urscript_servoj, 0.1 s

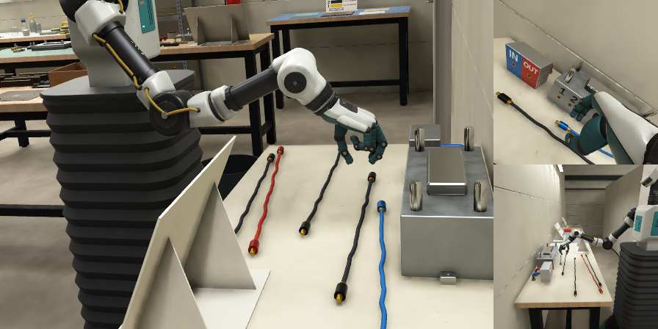R joints 33 9 81 21 -74 -4, 619 -255 121, 5 15 -99, 99 11 6, 31, tips 15 24 124, 24 69 126, 6 70 125, -10 40 66, -21 39 60. Torso joints 447. Base. Camera 757 -1555 521, -27 92 -29, 96 26 -9
servoj([0.5805, 0.1622, 1.4078, 0.3623, -1.2957, -0.0758])
rq_move(173)
set_thumb([0.015, 0.024, 0.124])
set_index([0.024, 0.069, 0.126])
set_middle([0.006, 0.070, 0.125])
set_ring([-0.010, 0.040, 0.066])
set_little([-0.021, 0.039, 0.060])
set_torso([0.447])
set_base([0.000, 0.000, 0.0000])

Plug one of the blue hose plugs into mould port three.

servoj([0.6255, 0.1520, 1.2565, 0.3538, -1.1949, -0.1021])
set_little([-0.022, 0.039, 0.060])
set_base([0.000, 0.000, 0.0005])
